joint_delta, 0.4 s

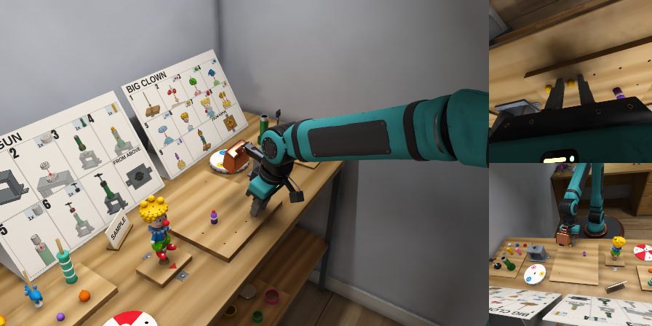R joints 1 -6 123 5 46 -16, 620 10 16, 29 6 -95, -22 98 0, 26. Camera 50 528 645, 65 -54 -54, -64 -77 -1

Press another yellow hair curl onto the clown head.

R499501499498500507484
